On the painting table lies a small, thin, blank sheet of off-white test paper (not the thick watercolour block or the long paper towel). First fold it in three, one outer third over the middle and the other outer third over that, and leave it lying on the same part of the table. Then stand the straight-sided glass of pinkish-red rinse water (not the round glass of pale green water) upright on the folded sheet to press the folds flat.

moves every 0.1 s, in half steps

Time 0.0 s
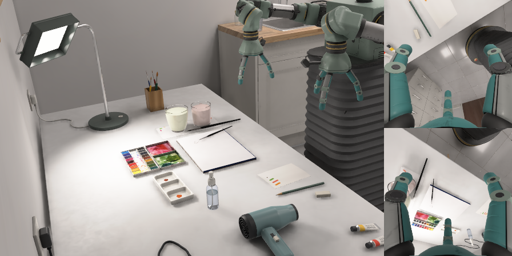C524 R551627658500600500537500407142t500418647i571541647m429541647e558569728 L605620564500600500463500593142t500582647i571459647m429459647e672579551

R501498504 L501496504
Rt500508503i497498502m503498502
Rt500537510i482491507m517490507
Rt500569507i462482510m536479510
R501496501t500591489i451476507m547472507 L501498501
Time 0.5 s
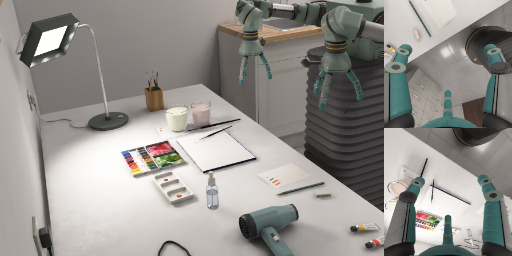C524 R551627658500600500537500407103t500452656i556534653m443533653e558569729 L605620565500600500463500593142t500582647i571459647m429459647e672579551

Rt500579476i457479502m543475502
Rt500547478m527484499
Rt500518488
Rt500509493
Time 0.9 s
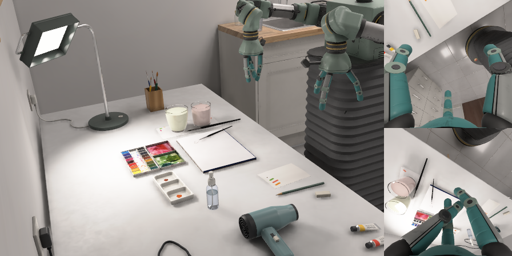C524 R551626658500600500537500407029t500529634i515513655m483509656e558569728 L605620564500600500463500593142t500582647i571459647m429459647e672579551

Ri498499500 Lt500499500i499501500m501500500
R503500503500496500500 L499498504500496500500t500491500i492505500m508505500
R504502501500492500500 L494504503500492500500t500488500i490506500m510506500
R507504501500482503500 L486510500500482500500t500489500i490505500m510506500
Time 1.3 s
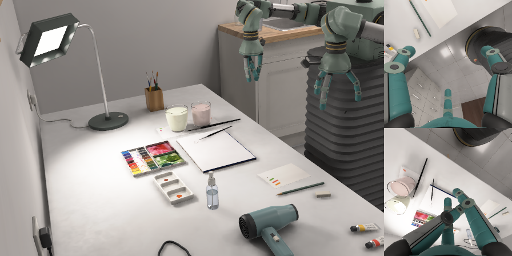C524 R552627658500600500539500408030t500534630i513513655m485508655e558569728 L605620564500600500461500592132t500574647i564463647m436463647e672579551

R510508498500474503500 L480518497500472500500t500492500i491505500m509505500
R511510497501466504500 L473524496499464501500t500494500i490505500m510506500
R513512496501460504500 L467530496499460501500t500495500i490506500m510506500
R514512497501458504500 L466532498500458500500t500495500i491506500m510505500
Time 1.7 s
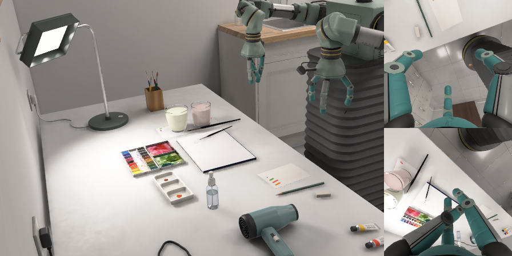C524 R553629657498600501555502417030t500534630i513512655m485508655e558569727 L601624563500600500444500583108t500565647i553469647m447470647e668582552

R514512497500456503500 L465532496500456500500t500493500i490506500m510506500
R514514497500456503500 L465532496500454500500t500492500i490506500m510506500
R514514497501456504500 L465532496499454501500t500492500i490506500m510506500
R514514497501458504500 L467532496499454501500t500492500i490506500m510506500
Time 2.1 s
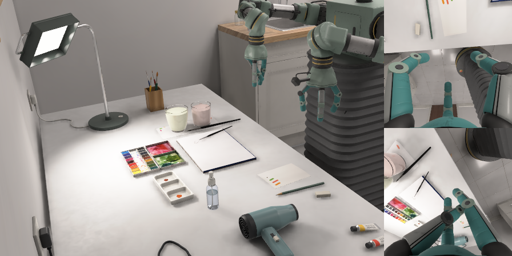C524 R555631656496600500575504434030t500534630i513512655m485508655e558570727 L594631562500600501424500565085t500556647i541476647m459476647e663586553

R516514496501456504500 L466530495499456501500t500491500i495503500m504502500
R516512496501456504500 L466532495500456500500t500491500i495502500m505503500
R516514496501456504500 L465532496500456500500t500489500i496502500
R514514497501456504500 L465532496500456500500t500499499i497501499m503502499
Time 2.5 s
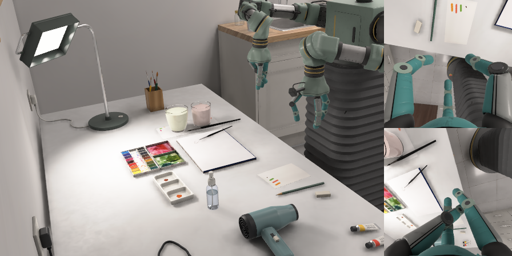C524 R557634655493600500590506456030t500534630i513512655m485508655e559570725 L588637561500600500409500542068t500545647i535480647m465480647e657590555

R513514496501456504500 L466532498499456501500t500493498i488507497m512507497
R514514497501458504500 L465532496499456501500t500495500i499501500m501501500
R516512496501458504500 L466532498499454501500t500492499i493504498m507504498
R514512497501458504500 L465532496500454500500t500485497i487508495m513508495
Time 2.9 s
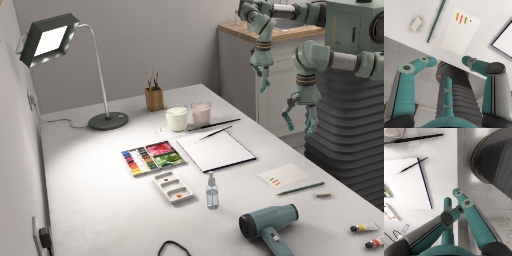C524 R560637654491600499598509481030t500534630i513512655m485508655e559570724 L581643560500600500401500516054t500538646i529483646m471483646e652595557

R513514496500456503500 L466532495499454499500t500500501i504498501m496498501
R513514496500456503500 L466532495500456500500
R514514497501456504500 L467532496499456501500t500507502
R516512496501456504500 L469534498499456501500
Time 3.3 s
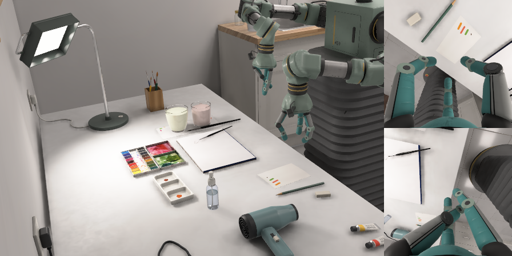C524 R562640652489599497599511507030t500534630i513512655m485508655e559570723 L575649558500600500401500489057t500537647i531482647m469482647e646599560

R516512496501456504500 L470534499499456501500e465514522
R513512496501458504500 L475536497500456500500e465510522
R513512498501462504500 L477536497500456500500
R510510498500468503500 L477548497500464500500
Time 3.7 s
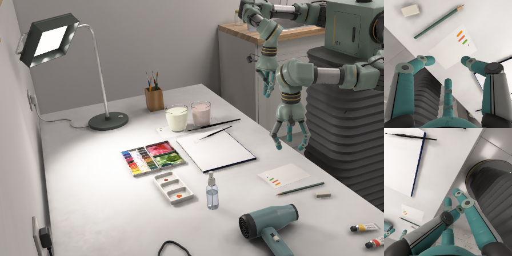C524 R564642651487599495594514532030t500534630i513512655m485508655e559570722 L570656557500600501407500463059t500538647i533481647m467481647e641601563

R508506500500476503500 L479570499
R506504500500486500500 L484576499
L492564500499498501500
L499540501
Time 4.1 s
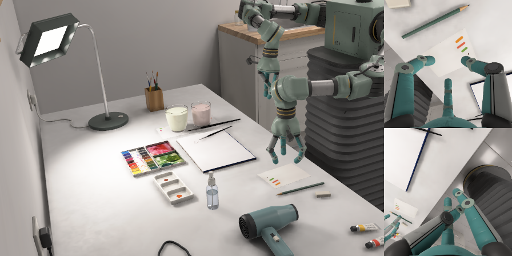C524 R565644651487599494590514542030t500534630i513512655m485508655e559571722 L567668557500600501411501454059t500538647i533481647m467481647e637608567

hold
hold
hold
hold
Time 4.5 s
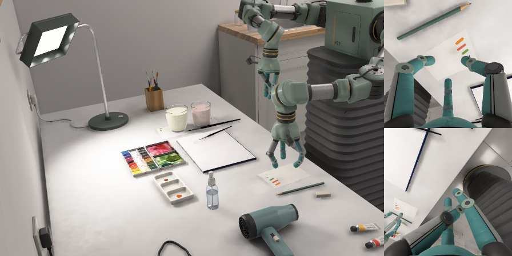C524 R565644651488599494590514542030t500534630i513512655m485508655e559571722 L567671557500600500411500454059t500538647i533481647m467481647e637609568

hold
hold
R501496504 L501494504
R503494506 L503492506
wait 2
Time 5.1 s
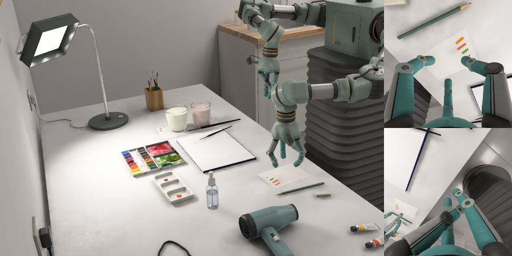C524 R565643651488599494590514542030t500534630i513512655m485508655e559571723 L567670557500600500411500454059t500538647i533481647m467481647e637609567

hold
hold
L503508503
L504520504500502500500
L506534506
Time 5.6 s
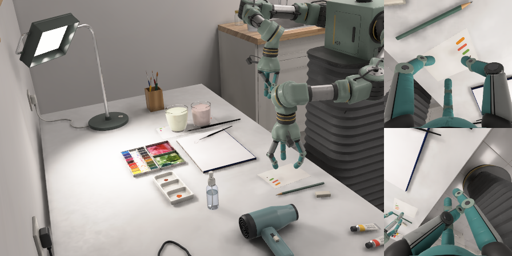C524 R565643651488599494590514542030t500534630i513512655m485508655e559571723 L567672557500600500411500455059t500538647i533481647m467481647e637610568

L506540506
L506540506
L506536506
L503528506
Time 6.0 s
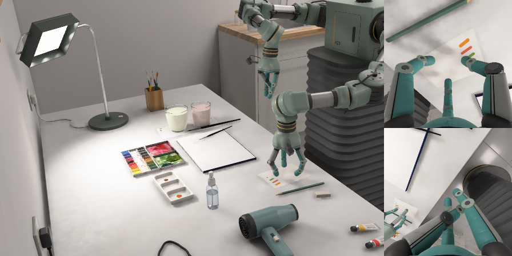C524 R565643651488599494590514542030t500534630i513512655m485508655e559571723 L568680558500600500411500455059t500538647i533481647m467481647e638614569

L503520506
L501514504
L503510503
hold
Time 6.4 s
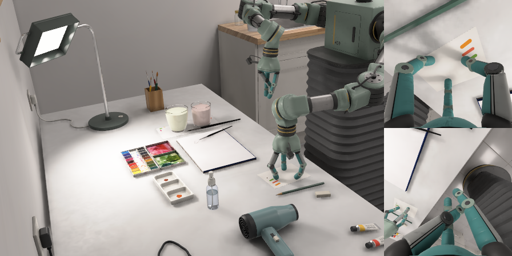C524 R565643651488599494590514542030t500534630i513512655m485508655e559571723 L568683558500600500411500455059t500538647i533481647m467481647e638616570

hold
hold
R503502500497494503500 L506502508500506500500m500499500
R506504500496488504500 L510502515500514500500
R510510498493478507500 L516502527500524500500i500499500
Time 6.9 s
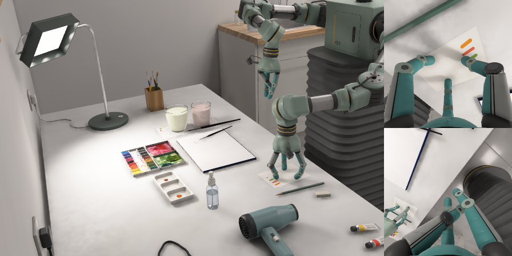C524 R565644651487599493588515545030t500534630i513512655m485508655e559571723 L568683558500600500409500458059t500538647i533482646m468482646e638616569

R513514496490472510500 L523502536500532500500
R515518493487464513500 L527502543500538500500
R515520490486460514500 L529504548500542500500m499499500
R517520488486458514500 L527504549500546500500
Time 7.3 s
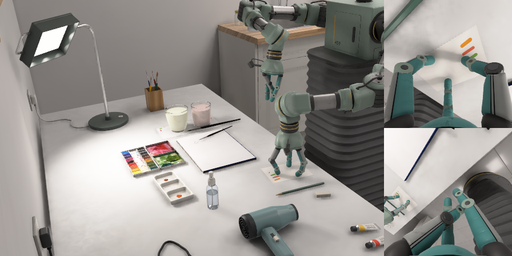C524 R567647649482597483577524560030t500534630i513512655m485508655e558573725 L572683565500600500403499477059t500538647i534482646m468482646e642616567

R518520490486458514500 L526502551500546500500e517512494
R518522490486458514500 L523502551501546499500i499498501m498498501
R517522491486458514500 L523502551501546499500
R517520491486458514500 L522502549500546500500
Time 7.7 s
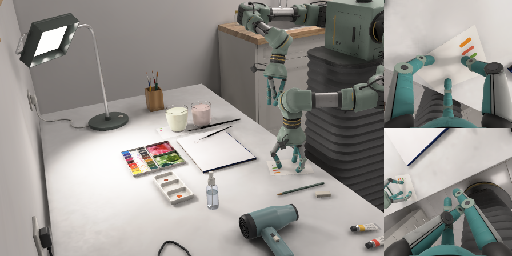C524 R570651647480593471557536574030t500534630i513512655m485508655e557577727 L575683573500600500400500504060t500538647i534481647m468481646e645617565

R517520491486458514500 L520504548500546500500i498499500
R517522491486458514500 L519504549500546500500m497499501
R517522491486458514500 L518504548501546499500
R515522490486458514500 L515504548501546499500i498500500
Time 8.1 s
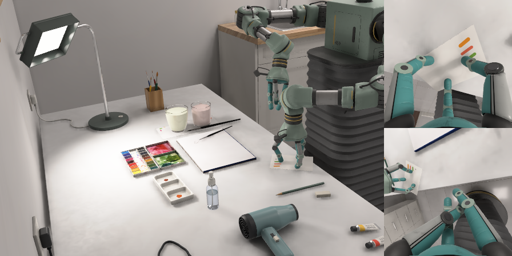C524 R573655644481589458533546582030t500534630i513512655m485508655e556581730 L578683580499600499405500531060t500538647i534480647m468481646e647616564

R515522490486458514500 L513504547501546499500
R517522488485458516500 L512504548500548500500i498501500m497498501
R517520488485458516500e499528516 L510504547500548500500
R515520490486458514500e497522520 L508504547500546500500i498502500
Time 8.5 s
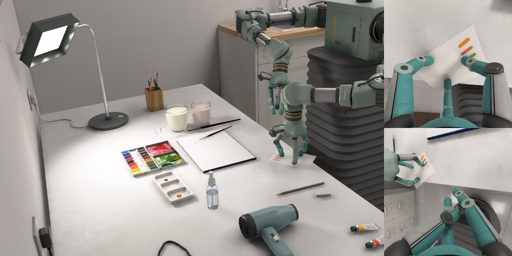C524 R576659642485583446507555583030t500534630i513512655m485508655e556587733 L579683588500600499417500556060t500538647i533479647m468481646e646616565

R515522490486458514500e499526518 L506504545501546499500m496499501
R515522490486458514500e499528518 L503504545501546499500i497502500
R515522490486458514500e500526514 L501504545500548500500i497503500
R514522491486460514500e500520511 L501504545500546500500
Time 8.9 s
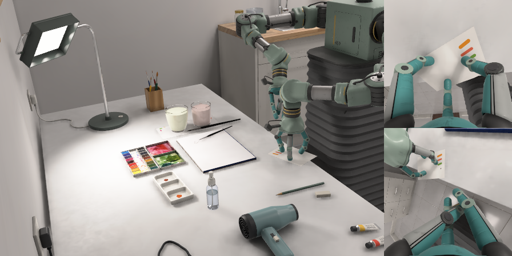C524 R578663639494577437481561577030t500534630i513512655m485508655e556591736 L579683595500600499435500576060t500538647i533479647m467480646e643615566

R511522491486460514500 L499504544500546500500
R511524491486458514500 L498504540501544499500t500501500m497500501
R511524494486458514500e502528513 L496504535501540499500i499504499
R511522494487460513500e502532516 L498504528503532500500
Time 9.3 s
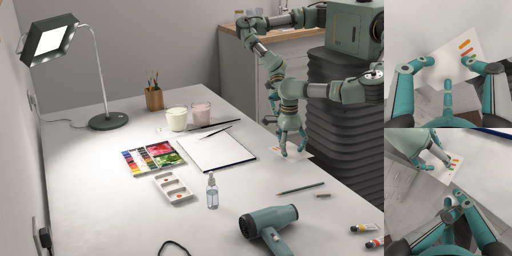C524 R580667637502573431461564566030t500534630i513512655m485508655e556594737 L579683601500600499454501589060t500538646i532480647m466480647e639614568

R508522494489466511500e503532508 L499504521501522501500m498500501
R508526494490476507500 Li500503500
R508534494494486506500 L502500507500506500500
R508544494 L501488504i501501501m499501501
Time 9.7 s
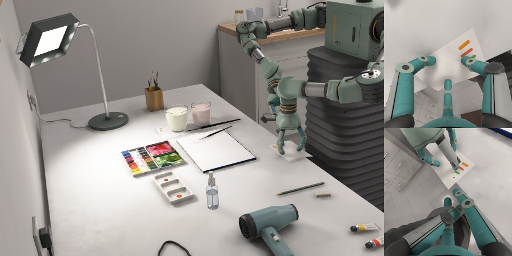C524 R582672636512568428445565553030t500534630i513512655m485508655e557600739 L578683604500600500466500594060t500538646i531483646m465480647e638613568

R508548494 L501474501i501500501m500502501
R506546497e511554497 L503460503503500503500i501498500m501501500
R506540500 L503454503509502506500m502501499
R504526501 L504462504519502510500m502500499
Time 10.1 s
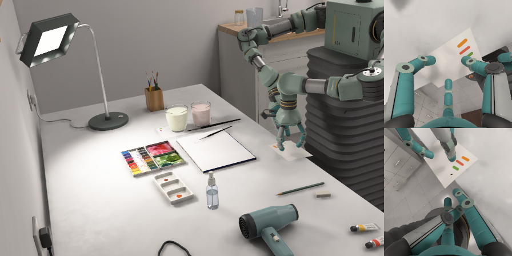C524 R583680635512568428444565552030t500534630i513512655m485508655e558609738 L578678604499600502466498594060t500538646i532482646m466481647e639611567

L504472504528504514500i501499500
L506482500536504515500
L506486500538506518500
L504486501538506518500
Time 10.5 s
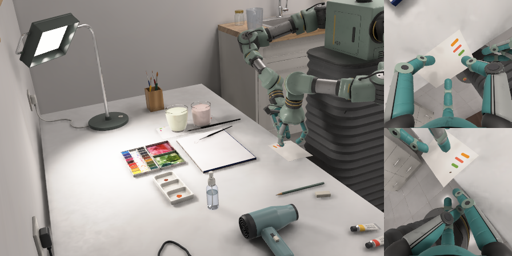C524 R583682635512568428444565552030t500534630i513512655m485508655e559611738 L579674605491597520470478593060t500538646i533482646m467481647e648613563

L503486503538506518500
L504484504538504518500
L504484504540504519500e548536494
L504486504540504519500
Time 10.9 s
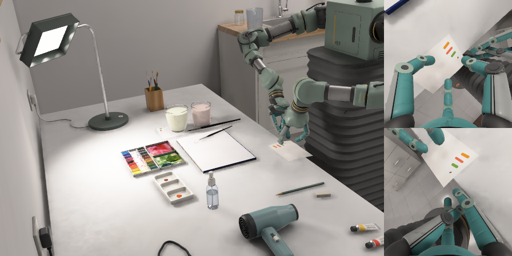C524 R583682635512568428444565552030t500534630i513512655m485508655e559611738 L579672606482589543477454586060t500538646i533482646m467481647e657618560

L504488504540506519500
L503488503537506519500
L503486503537504519500
L503488503534504517500
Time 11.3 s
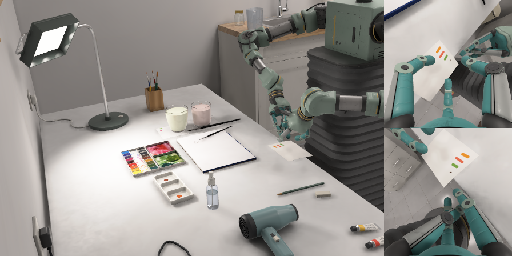C524 R583682635512568428444565552030t500534630i513512655m485508655e559611738 L579669606474574562486433573060t500538646i533482646m467481647e664623560

L504488504533504515500
L503490503524504512500
L501492504517502508500
L501494504
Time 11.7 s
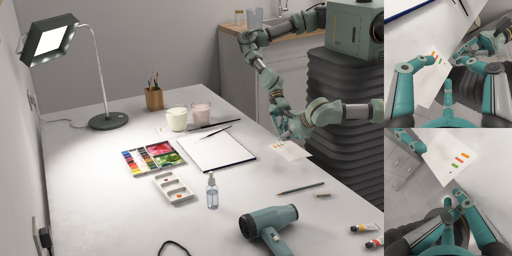C524 R583682635512568428444565552030t500534630i513512655m485508655e559611738 L579668607470561573493422562060t500538646i533482646m467481647e667627561

L501498504504500501500
hold
hold
hold
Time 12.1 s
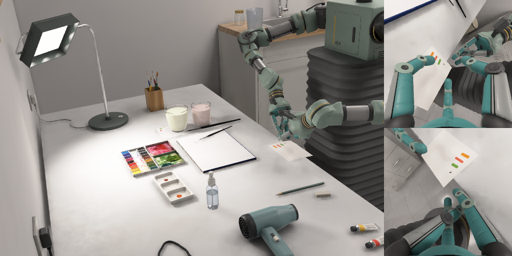C524 R583682635512568428444565552030t500534630i513512655m485508655e559611738 L579668607470559575494420560060t500538646i533482646m467481647e668628561

Lt500499500
Lt500493502i496501502m503501502
Lt500470502i492502506m507504505
Lt500450496i486504508m510506508
Lt500438482i481507506m516510506
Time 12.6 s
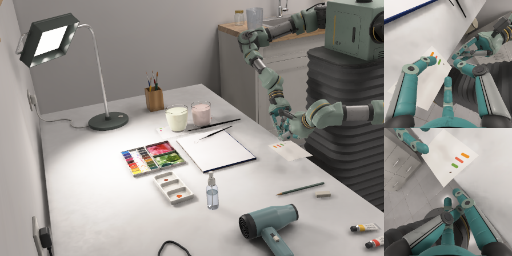C524 R583682635512568428444565552030t500534630i513512655m485508655e559611738 L579668607470559575494420560036t500512649i528482652m471483652e668628561

Lt500458483i487504503
hold
Lt500494496i495502500
Lt500496497
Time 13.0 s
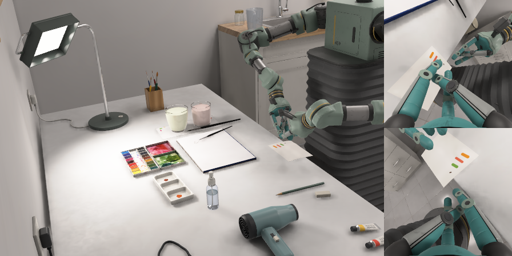C524 R583682635512568428444565552030t500534630i513512655m485508655e559611738 L579668607470559575494420560030t500470633i515486656m484491655e668628561

Lt500496497m501501500
Re503512506
Re509530514
Re514548522
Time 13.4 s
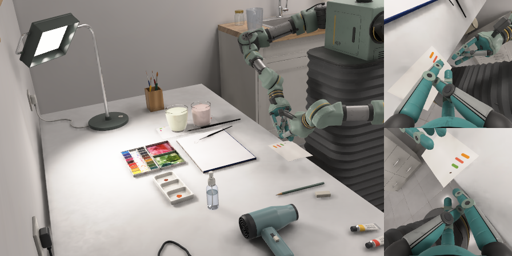C524 R583682635512568428444565552030t500534630i513512655m485508655e559613740 L579668607470559575494420560030t500466630i513488656m484492655e668628561

Re519556527
Re523560525
Re526562522
Re530564521
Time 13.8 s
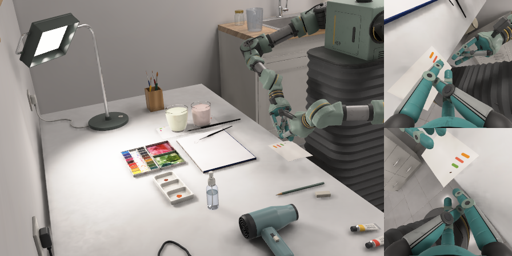C524 R583682635512568428444565552030t500534630i513512655m485508655e563623744 L579668607470559575494420560030t500466630i513488656m485492655e668627561

Re530562518
hold
hold
hold
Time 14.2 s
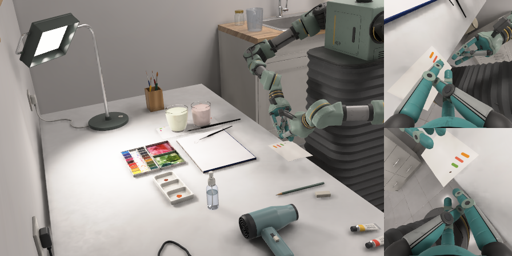C524 R583682635512568428444565552030t500534630i513512655m485508655e567631747 L579668607470559575494420560030t500466630i513488656m485492655e668628561

hold
L504514501
R503500497 L506530503
R507516484 L506546503
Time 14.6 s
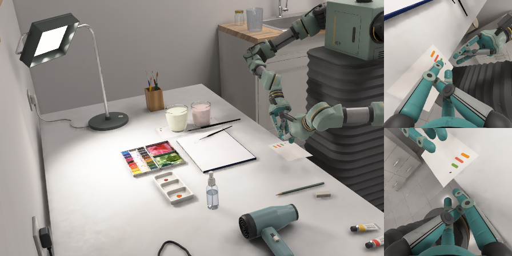C524 R583682635512568428444565552030t500534630i513512655m485508655e567631746 L580671607470559575494420560030t500466630i513488656m485492655e668629562

R512532470 L503550503
R516536460 L501544501
R515528456 L501538501
R515512462 L501528501
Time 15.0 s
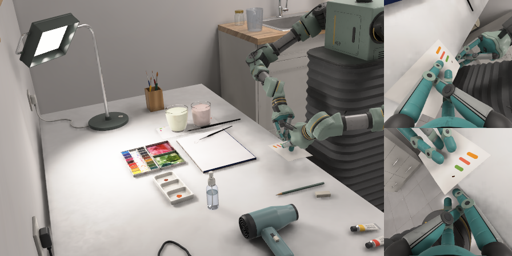C524 R585688628512568428444565552029t500534630i512512655m485508655e569635740 L580679607470559575494420560030t500466630i513488656m485492655e667632564

R512496467 L503520503
R508476480 L503512503t500501500
R504462490
R500450497501500496500 Lt500499499
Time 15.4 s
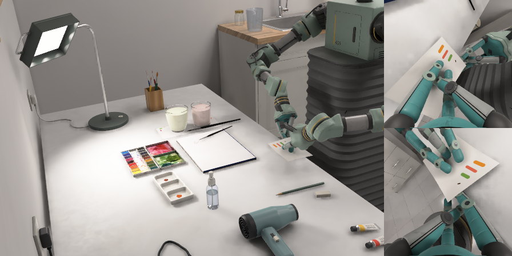C524 R587684624512568428444565552029t500534630i512512655m485508655e569635735 L580680607469559575494421560029t500468631i513488656m485493655e667633564

R494448497506500491500 L501510504t500499499
R481456490511500486500 Lt500496497
R466466481514500483500 Lt500498499
R456476477517500480500
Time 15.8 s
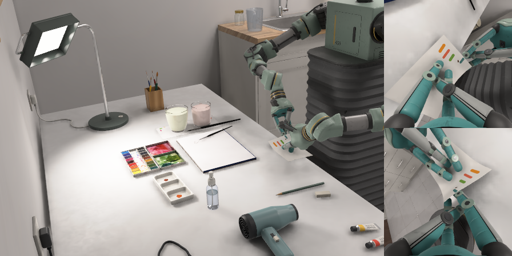C524 R583678622517572432450565556030t500534630i512513655m485508655e565628732 L580680607469559574494421561029t500467631i513488656m485493655e667632564

R454482475517502480500 Lm500499501
R464482474515502484500 Lm500498501
R476480473514502489500 Lt500498498
R491478472 Lm499498500
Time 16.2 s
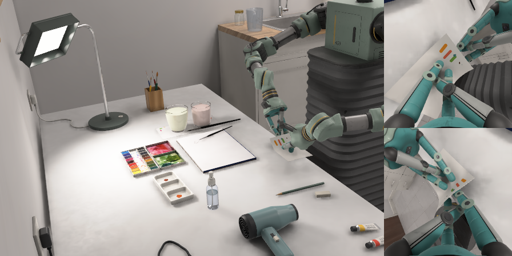C524 R578676618523575438456565562030t500534630i512513655m485508655e564621724 L580680607469559574493421561028t500467631i513488656m486493656e667632564

R501478470i501499500 Lm496496501
R509482467 Lt500497497
R514486466
R514490469 Lm496495501
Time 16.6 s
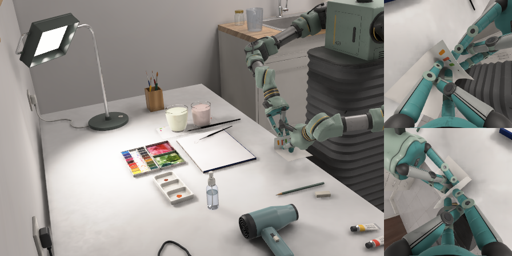C524 R579673612524576440457564564030t500534630i512513655m485508655e565619718 L580680607469559574493421561028t500467631i512488656m486493656e667632564

R512494473i502499501 Lm495495500
R510498479m499499500 Lt500496497m495495500
Li500499499m495495500
R496498510 Lt500496496m495495500
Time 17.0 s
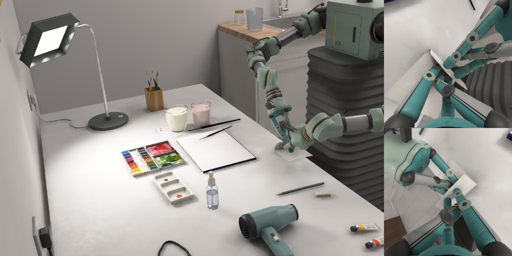C524 R580672608524576440457564564031t500534630i514513656m484508656e566618713 L580680607469559574494421561028t500467631i512488655m486492656e667632564

R489498534i503500500 Lt500496496m495496500
R481502551i503501500 Li501500500m494496499
R478506557i502501500 L501508504m493495499
R484508545i499500499 L501494504i500501501m492494499
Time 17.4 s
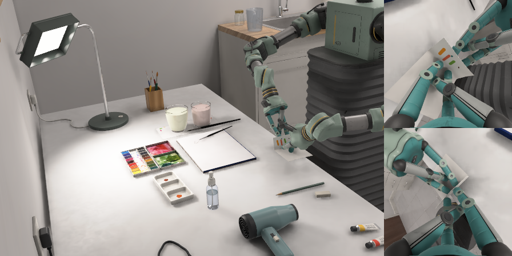C524 R577673615524576440457564564031t500534630i515512656m484507655e564619720 L580680607469559574494421561030t500467630i513487655m484491655e667632564

R490506530m500501500 L501480501499502499500t500496496m493496499
Ri498500500 L499472499489502494500m496497500
Ri499501500 L496470493473500490500t500499499i499500500m500500501
L500476486462500485500t500502502m505504501
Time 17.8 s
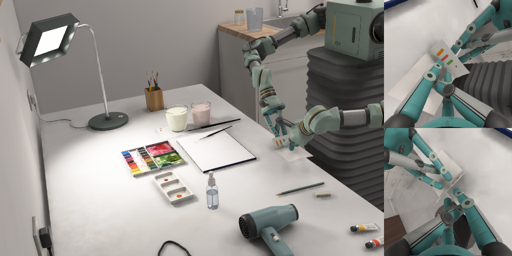C524 R576674618524576440457564564031t500534630i514512656m484508655e563619724 L579677606472565571492425565037t500463627i513488656m478487655e666629562

L508482477455500484500t500503503m506505501
L514490469453500482500
L514494466453500482500
L512498470454500481500m502501500
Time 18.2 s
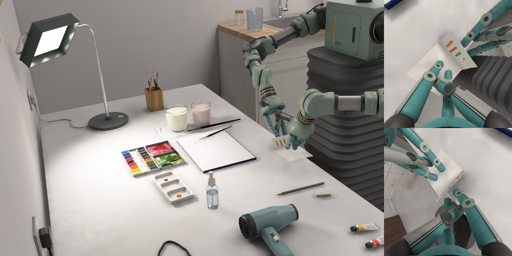C524 R576674618524576440457564564030t500534630i513512655m484508655e563619724 L581676600481586548484449585031t500466630i512487656m484492656e662620559

L511500474454500481500
L510500484453500482500
L507500490456500485500
L504498496469500489500
